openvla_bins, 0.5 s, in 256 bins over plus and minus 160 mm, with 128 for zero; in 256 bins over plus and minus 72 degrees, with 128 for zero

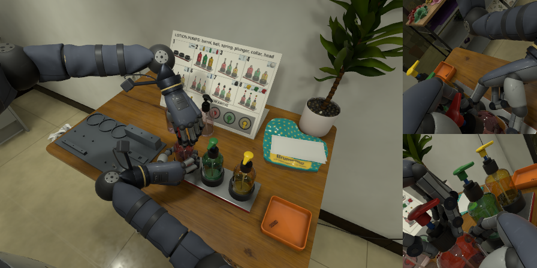R -53 56 670, 32 -40 86, 94 23 -24, 53, tips 15 13 125, 23 81 126, 6 81 126, -10 43 56, -22 41 51. L -54 15 635, 2 69 72, -56 -59 58, 21, tips 15 -29 124, 21 -65 126, 3 -64 126, -13 -57 122, -28 -60 109. Base. Camera 604, -1 -69 -72

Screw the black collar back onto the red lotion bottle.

128 128 128 128 128 128 102 128 128 128 128 128 128 128 128 128 128 128 128 128 128 128 129 129 128 129 198 201 13 128 128 128 128 128 128 128 128 128 128 128 128 128 128 128 128 128 128
